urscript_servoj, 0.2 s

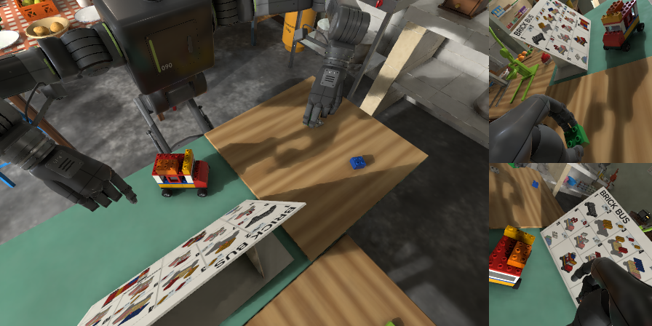R joints 140 81 -115 114 104 -67 0, 438 -326 162, 0 0 -100, 83 56 0, 52, tips 15 1 124, 15 93 125, 7 44 74, -10 41 66, -21 39 60. L joints 109 56 -91 101 107 -61 -15, 511 190 126, 0 1 -100, -52 85 0, 26, tips 16 -26 124, 23 -67 125, 6 -67 125, -10 -42 56, -22 -41 51. Torso joints 207. Base. Camera 768 -229 592, -44 32 -84, 59 80 -1
servoj([2.4507, 1.4073, -1.9997, 1.9959, 1.8112, -1.1643, -0.0060]) # right
rq_move(116) # right
set_thumb([0.015, 0.001, 0.124]) # right
set_index([0.015, 0.093, 0.125]) # right
set_middle([0.007, 0.044, 0.074]) # right
set_ring([-0.010, 0.041, 0.066]) # right
set_little([-0.021, 0.039, 0.060]) # right
servoj([1.9102, 0.9803, -1.5923, 1.7597, 1.8685, -1.0734, -0.2704]) # left
rq_move(187) # left
set_thumb([0.016, -0.026, 0.124]) # left
set_index([0.023, -0.067, 0.125]) # left
set_middle([0.006, -0.067, 0.125]) # left
set_ring([-0.010, -0.042, 0.056]) # left
set_little([-0.022, -0.041, 0.051]) # left
set_torso([0.207])
set_base([0.000, 0.000, 0.0000])

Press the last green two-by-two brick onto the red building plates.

servoj([2.4527, 1.4078, -1.9981, 1.9958, 1.8125, -1.1663, -0.0059]) # right
set_index([0.015, 0.094, 0.125]) # right
servoj([1.9079, 0.8693, -1.5514, 1.7650, 1.9505, -1.1051, -0.3537]) # left
rq_move(226) # left
set_thumb([0.018, -0.056, 0.113]) # left
set_index([0.022, -0.051, 0.120]) # left
set_middle([0.005, -0.052, 0.119]) # left
set_ring([-0.010, -0.042, 0.055]) # left
set_little([-0.022, -0.042, 0.050]) # left
set_torso([0.206])
set_base([0.000, 0.000, -0.0002])
